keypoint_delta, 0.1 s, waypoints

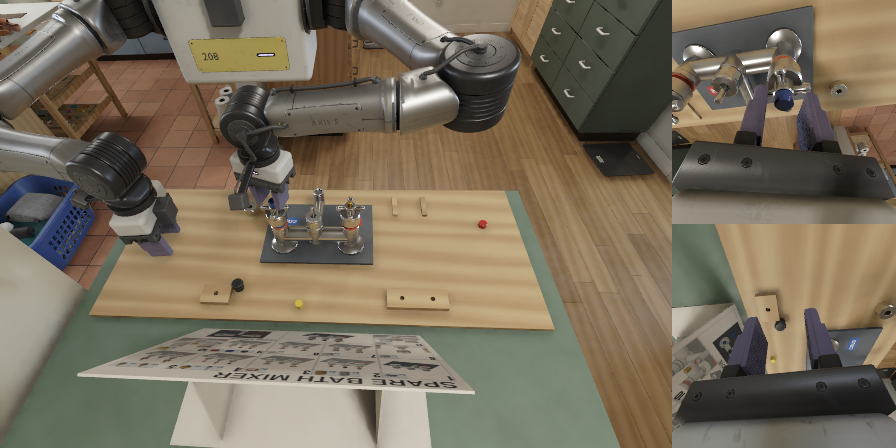R -337 475 356, 0 100 0, -4 0 100, 41. L -145 461 439, 0 100 0, -92 0 38, 33. Base. Camera 1485, -4 78 62, 100 5 0

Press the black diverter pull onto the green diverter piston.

R500500500500500500500500500 L501493499501501501501500501 B500500500
